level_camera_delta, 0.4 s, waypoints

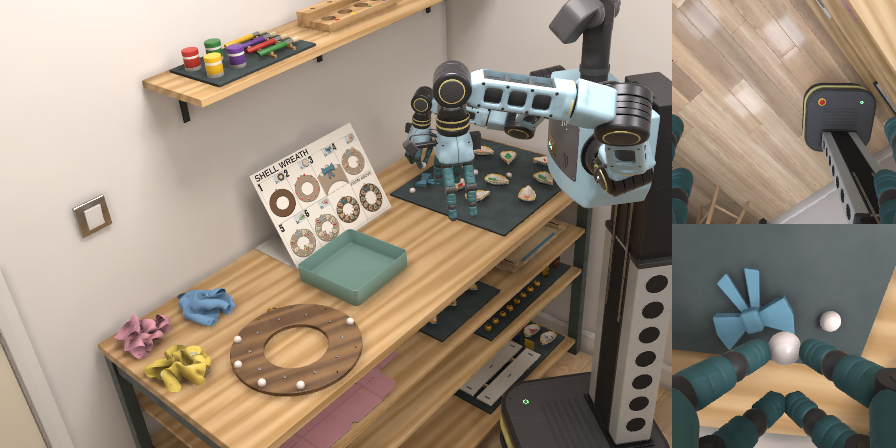R 151 1137 2182, -11 99 9, -58 1 -81, 15, tips 18 -15 131, 19 16 131, -19 7 131, -19 -6 132. L 150 717 1226, 0 100 0, -9 0 100, 112, tips 19 66 131, 19 -66 131, -19 -66 131, -19 66 131. Base. Camera 1242, -5 53 85, 99 10 0

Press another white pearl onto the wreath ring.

R407500356499489501485t500502499i500497499m500497498r500503499 L500500500500500500500 B500500500
